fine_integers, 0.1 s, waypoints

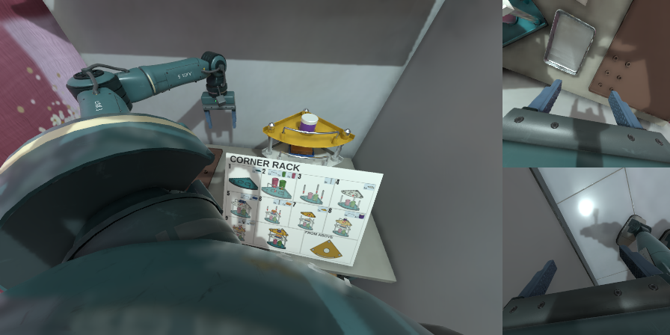R 32 -376 443, 1 -3 -100, -53 85 -3, 110. L 353 591 1029, 0 0 -100, -81 59 0, 82. Base. Head 52 46. Camera 79 63 1390, 43 55 -72, 78 -62 0
3249,-37627,44322,-8595,30167,-485,11000,35254,59080,102873,-14180,28009,-39,8230,0,0,0,9014,8008

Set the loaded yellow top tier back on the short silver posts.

3163,-37694,44294,-8709,30128,-521,11000,34999,60047,101273,-14163,27965,-31,8230,-71,-17,0,8951,8008
